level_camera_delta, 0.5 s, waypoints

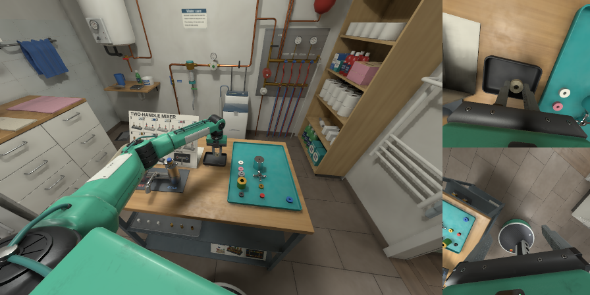R 521 336 112, 0 100 0, 57 0 -82, 110. L -26 597 646, 0 100 0, 100 0 -8, 28. Base. Camera 1477, 0 65 76, 100 0 0

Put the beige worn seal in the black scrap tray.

R499500500 L499532500500500500494 B500500500
